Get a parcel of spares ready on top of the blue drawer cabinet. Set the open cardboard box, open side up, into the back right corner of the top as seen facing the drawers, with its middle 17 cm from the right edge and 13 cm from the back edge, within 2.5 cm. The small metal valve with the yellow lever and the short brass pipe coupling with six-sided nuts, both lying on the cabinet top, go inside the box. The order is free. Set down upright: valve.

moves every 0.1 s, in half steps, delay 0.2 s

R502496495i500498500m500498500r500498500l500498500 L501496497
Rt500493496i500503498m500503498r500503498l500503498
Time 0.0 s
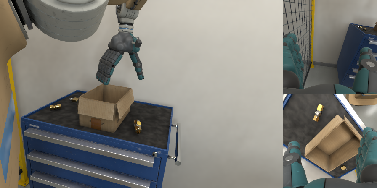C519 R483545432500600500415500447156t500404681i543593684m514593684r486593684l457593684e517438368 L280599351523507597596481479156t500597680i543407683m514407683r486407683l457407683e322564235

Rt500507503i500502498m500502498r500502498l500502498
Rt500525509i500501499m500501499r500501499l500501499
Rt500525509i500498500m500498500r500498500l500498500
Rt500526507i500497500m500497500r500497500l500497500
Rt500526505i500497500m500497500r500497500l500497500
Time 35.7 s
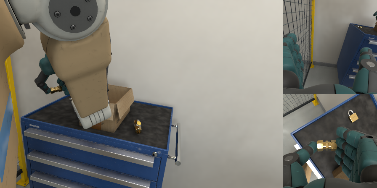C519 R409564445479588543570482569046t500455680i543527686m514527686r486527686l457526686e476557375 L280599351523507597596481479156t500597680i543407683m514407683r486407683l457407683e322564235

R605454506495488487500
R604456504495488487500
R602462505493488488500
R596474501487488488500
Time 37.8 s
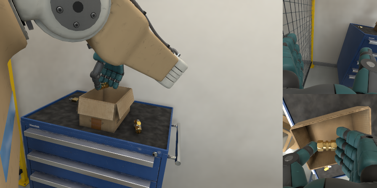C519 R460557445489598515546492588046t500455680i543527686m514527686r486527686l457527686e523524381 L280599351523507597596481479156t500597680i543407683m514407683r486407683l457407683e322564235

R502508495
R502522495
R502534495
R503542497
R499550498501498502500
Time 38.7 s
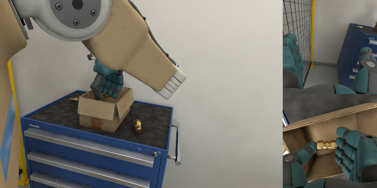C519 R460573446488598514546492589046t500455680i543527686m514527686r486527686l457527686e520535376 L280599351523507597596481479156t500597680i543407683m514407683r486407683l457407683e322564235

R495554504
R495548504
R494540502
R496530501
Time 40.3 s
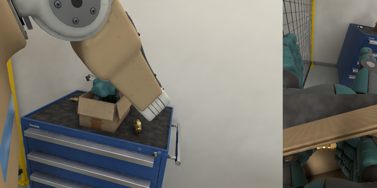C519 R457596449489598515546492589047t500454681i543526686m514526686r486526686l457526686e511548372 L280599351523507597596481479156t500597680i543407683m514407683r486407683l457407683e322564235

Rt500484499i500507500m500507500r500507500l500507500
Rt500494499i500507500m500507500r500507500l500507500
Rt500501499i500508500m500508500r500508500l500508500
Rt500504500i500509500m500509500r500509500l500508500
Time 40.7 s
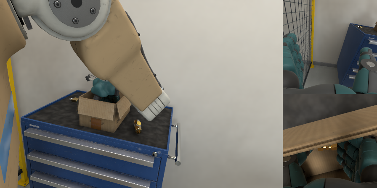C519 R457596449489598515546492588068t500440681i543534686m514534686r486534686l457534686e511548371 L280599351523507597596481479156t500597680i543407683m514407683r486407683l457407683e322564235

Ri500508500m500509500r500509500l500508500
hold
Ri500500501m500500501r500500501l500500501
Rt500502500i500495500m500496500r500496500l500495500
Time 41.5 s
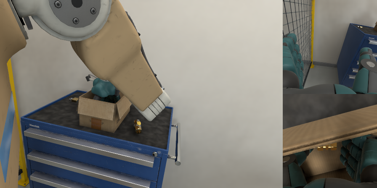C519 R457596449489598515546492589071t500443681i543541686m514541686r486541686l457541686e512548371 L280599351523507597596481479156t500597680i543407683m514407683r486407683l457407683e322564235

R500494496t500505499i500506497m500506497r500506497l500506497
R502484495t500511500
R504468494
R505452492t500508500
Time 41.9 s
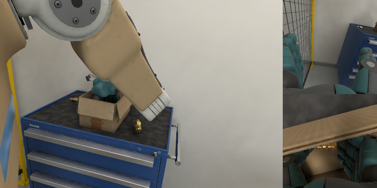C519 R457595449489598515546492589066t500445680i543537685m514537685r486537685l457537685e512547372 L280599351523507597596481479156t500597680i543407683m514407683r486407683l457407683e322564235

R507434489i500501500m500501500r500501500l500501500
R508420488
R510412488
R510406488
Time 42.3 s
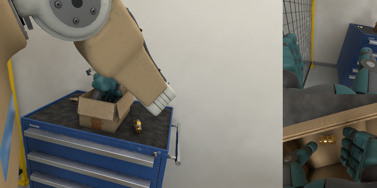C519 R458584447488598515546492588063t500453680i543542683m514542683r486542683l457542683e518540374 L280599351523507597596481479156t500597680i543407683m514407683r486407683l457407683e322564235

R513416495501500502500
R518438508506498504500
R522464526510494509500
R529486543516490513500
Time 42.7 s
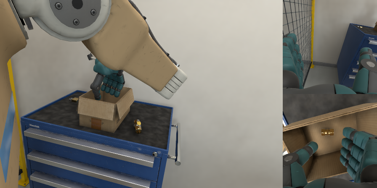C519 R461566446488598516546491588063t500454680i543542683m514542683r486542683l457542683e525527377 L280599351523507597596481479156t500597680i543407683m514407683r486407683l457407683e322564235

R533494556521488516500
R539492565524486519500
R540480568525484523500
R544466567524482525500
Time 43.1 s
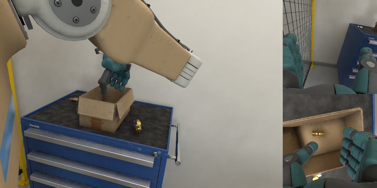C519 R467563457477593527540484590063t500454680i543542683m514542683r486542683l457542683e534517374 L280599351523507597596481479156t500597680i543407683m514407683r486407683l457407683e322564235

R546460560522482524500
R543466554521484522500
R540476545518486519500
R533484533514488516500
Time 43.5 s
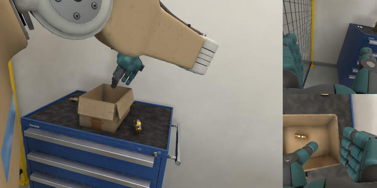C519 R476557472457583536530476592063t500454680i543542683m514542683r486542683l457542683e540508371 L280599351523507597596481479156t500597680i543407683m514407683r486407683l457407683e322564235

R520490518509492512500
R508496505
hold
hold
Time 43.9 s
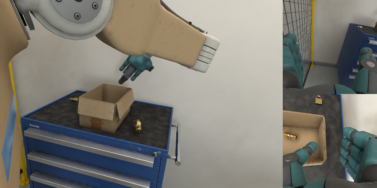C519 R482555479445574538526471592063t500454680i543542683m514542683r486542683l457542683e539509372 L280599351523507597596481479156t500597680i543407683m514407683r486407683l457407683e322564235

hold
hold
hold
hold
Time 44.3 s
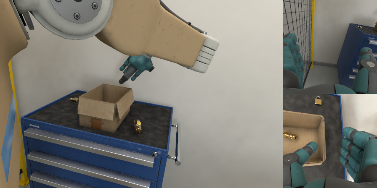C519 R482555479446574539526471592063t500454680i543542683m514542683r486542683l457542683e539509372 L280599351523507597596481479156t500597680i543407683m514407683r486407683l457407683e322564235

R498494494
hold
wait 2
R497508497t500505500i500495500m500495500r500495500l500495500
R490520497
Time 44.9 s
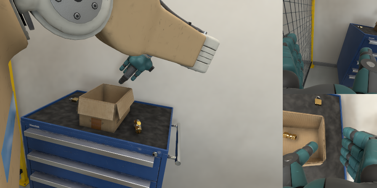C519 R482555479446574539526471592063t500454680i543542683m514542683r486542683l457542683e539508372 L280599351523507597596481479156t500597680i543407683m514407683r486407683l457407683e322564235

R487528499502500499500t500505500i500495500m500495500r500495500l500495500
R485530501t500505500i500495500m500495500r500495500l500495500
R483534500t500505500i500495500m500495500r500495500l500495500
R482538498t500505500i500495500m500495500r500495500l500495500
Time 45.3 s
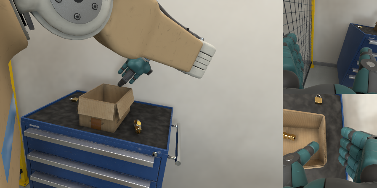C519 R479561480446574539526470592053t500458680i543537683m514537683r486537683l457537683e537514372 L280599351523507597596481479156t500597680i543407683m514407683r486407683l457407683e322564235

R484538497t500505500i500495500m500495500r500495500l500495500
R485534499t500505500i500495500m500495500r500495500l500495500
R487528499t500505500i500495500m500495500r500495500l500495500
R487522499t500505500i500495500m500495500r500495500l500495500
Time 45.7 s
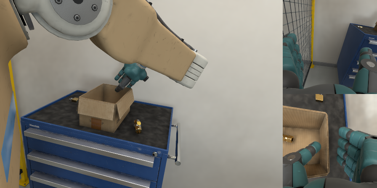C519 R476570480446574539526470592042t500463680i543531683m514531683r486531683l457531683e533522373 L280599351523507597596481479156t500597680i543407683m514407683r486407683l457407683e322564235

R490518497t500505500i500495500m500495500r500495500l500495500
R492514496t500505500i500495500m500495500r500495500l500495500
R497506497t500505500i500495500m500495500r500495500l500495500
Rt500505500i500495500m500495500r500495500l500495500
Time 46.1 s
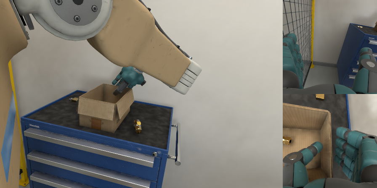C519 R473575481446574539526470592031t500468680i543525683m514525683r486525683l457525683e530526373 L280599351523507597596481479156t500597680i543407683m514407683r486407683l457407683e322564235

Rt500505500i500495500m500495500r500495500l500495500
Rt500505500i500495500m500495500r500495500l500495500
Rt500505500i500495500m500495500r500495500l500495500
Rt500505500i500495500m500495500r500495500l500495500
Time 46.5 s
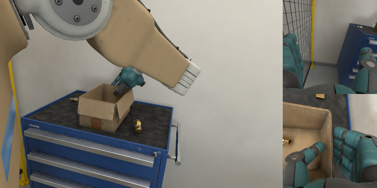C519 R473576481446574539526470592021t500473680i543520683m514520683r486520683l457520683e530526373 L280599351523507597596481479156t500597680i543407683m514407683r486407683l457407683e322564235

Rt500505500i500495500m500495500r500495500l500495500
Rt500502500i500495500m500495500r500499500l500501500
Rt500499500i500495500m500499500r500501500
Ri500494500
hold
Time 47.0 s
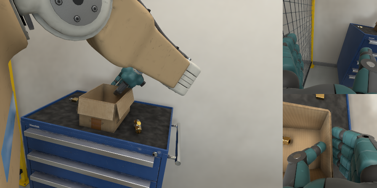C519 R473576481446574539526470592013t500476680i543515684m514515684r486515684l457515684e530526373 L280599351523507597596481479156t500597680i543407683m514407683r486407683l457407683e322564235

Rt500501500
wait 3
Rt500505498i500498499m500498499r500498499l500498499
Rt500512495i500494498m500494498r500494498l500494498
Rt500520492i500491497m500491497r500491497l500491497
R499496496t500521491i500491496m500490496r500490496l500490496
R503496497500504500500
R510494498500510500500
R520494501500514500500i500492497m500492497r500492497l500492497
R527492503502518499500
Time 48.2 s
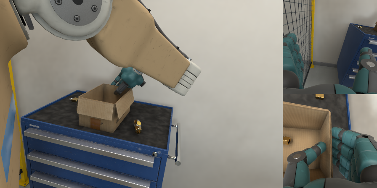C519 R474576481447574541529470591010t500478680i543513683m514513683r486513683l457513683e531526372 L280599351523507597596481479156t500597680i543407683m514407683r486407683l457407683e322564235

R531492503502520499500
R535494502500524500500
R541494502500528500500
R545494500499532498500
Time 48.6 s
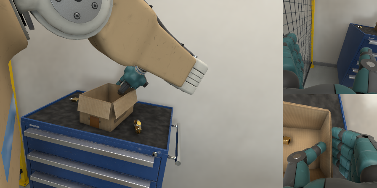C519 R481575483454574549542470585010t500478680i543513683m514513683r486513683l457513683e535523369 L280599351523507597596481479156t500597680i543407683m514407683r486407683l457407683e322564235

R546494498501532497500
R546494498502530499500
R547494495500532500500
R549494495499532498500
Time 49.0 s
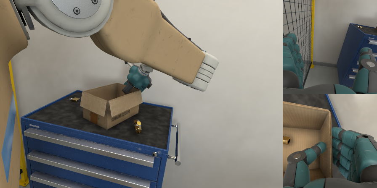C519 R491575483467574558561470573010t500478680i543513683m514513683r486513683l457513683e541519365 L280599351523507597596481479156t500597680i543407683m514407683r486407683l457407683e322564235

R548494493501532497500
R548494491502532499500
R546494487502532499500
R549492488501532497500
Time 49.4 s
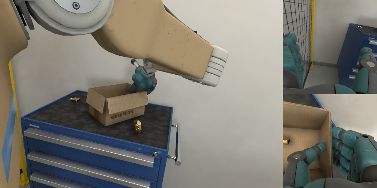C519 R502575483482574565577470556010t500478680i543513683m514513683r486513683l457513683e544515362 L280599351523507597596481479156t500597680i543407683m514407683r486407683l457407683e322564235

R548494486499532498500
R546494485500532500500
R546494485502532499500
R547494483501532497500
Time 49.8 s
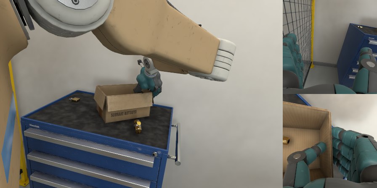C519 R513575481498574567588470536010t500478680i543513683m514513683r486513683l457513683e547511360 L280599351523507597596481479156t500597680i543407683m514407683r486407683l457407683e322564235

R546492481500532500500
R546492481500532500500
R546494481499532498500
R544496480499532498500
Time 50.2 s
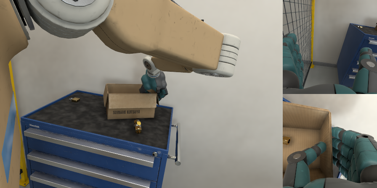C519 R523575478512574566594470516010t500478680i543513683m514513683r486513683l457513683e548509359 L280599351523507597596481479156t500597680i543407683m514407683r486407683l457407683e322564235

R542496480502532499500
R540494481502530499500
R535494481499526498500
R531496484499522498500
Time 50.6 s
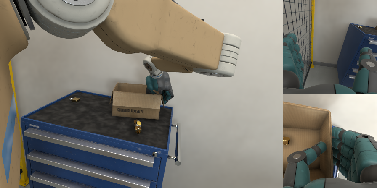C519 R534575474529574560595470491010t500478680i543513683m514513683r486513683l457513683e548509359 L280599351523507597596481479156t500597680i543407683m514407683r486407683l457407683e322564235

R525496487500520500500
R521496488500516500500
R516496490501512497500
R507496491
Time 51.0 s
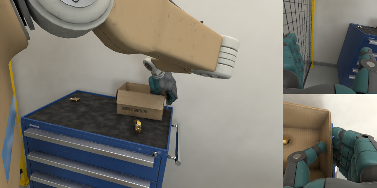C519 R539575472537575555593470478010t500478680i543513683m514513683r486513683l457513683e548510359 L280599351523507597596481479156t500597680i543407683m514407683r486407683l457407683e322564235

hold
R500494496500500500500t500519492i500491496l500491496
hold
hold
hold
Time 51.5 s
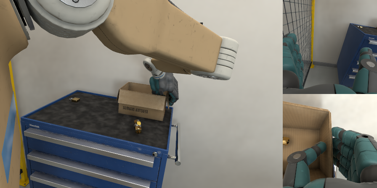C519 R541576471540574554592470474010t500478680i543513683m514513683r486513683l457513683e547511360 L280599351523507597596481479156t500597680i543407683m514407683r486407683l457407683e322564235

R499498496
R499504496
hold
hold
hold
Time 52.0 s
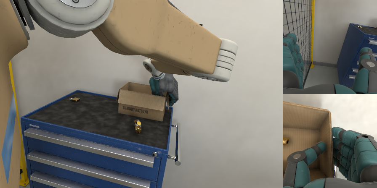C519 R541577471540574554592470474010t500478679i543513683m514513683r486513683l457513683e547512359 L280599351523507597596481479156t500597680i543407683m514407683r486407683l457407683e322564235

Rt500496500i500505499m500505499r500505499l500505499
Rt500494500
Rt500493500i500505499m500505499r500505499l500505499
Rt500494500i500506499m500506499r500506499l500506499
Rt500499501i500509501m500509501r500509501l500509501
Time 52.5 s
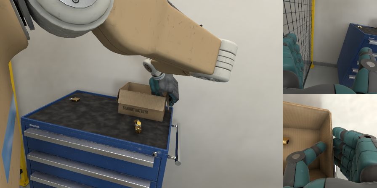C519 R541577471540574554592470474018t500474679i543518682m514518682r486518682l457518682e547512359 L280599351523507597596481479156t500597680i543407683m514407683r486407683l457407683e322564235

Ri500510502m500510502r500510502l500510502
Ri500511502m500511502r500511502l500511502
Ri500510501m500510501r500510501l500510501
Ri500509500m500509500r500509500l500509500
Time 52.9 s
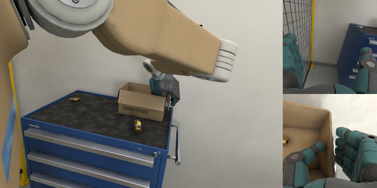C519 R541577471540574554592470474030t500473680i543528684m514528684r486528684l457528684e547512359 L280599351523507597596481479156t500597680i543407683m514407683r486407683l457407683e322564235

Ri500509500m500509500r500509500l500509500
Ri500509500m500509500r500509500l500509500
Ri500510500m500510500r500510500l500510500
Ri500510500m500510500r500510500l500510500
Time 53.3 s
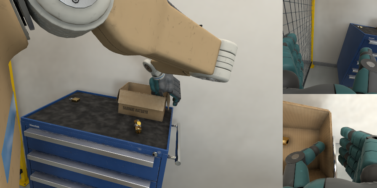C519 R541577471540574554592470474041t500473680i543540684m514540684r486540684l457540684e547512359 L280599351523507597596481479156t500597680i543407683m514407683r486407683l457407683e322564235

R496490495i500508499m500508499r500508499l500508499
R493482492
R489470487i500502500m500502500r500502500l500502500
R489458483
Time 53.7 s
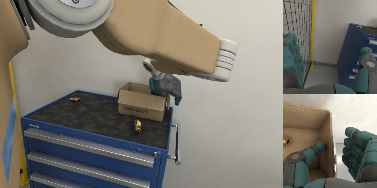C519 R540575471540574554592469474051t500473680i543549683m514549683r486549683l457549683e547511359 L280599351523507597596481479156t500597680i543407683m514407683r486407683l457407683e322564235

R489446481
R487442481499496503500
R484448491497492503500
R481456501493488505500
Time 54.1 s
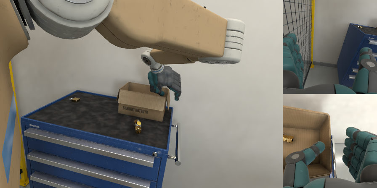C519 R537566468539574554592470475051t500473680i543550684m514550684r486550684l457550684e550495360 L280599351523507597596481479156t500597680i543407683m514407683r486407683l457407683e322564235

R476468509490484508500
R472478510486482509500
R463488499482482509500
R454492481480484509500
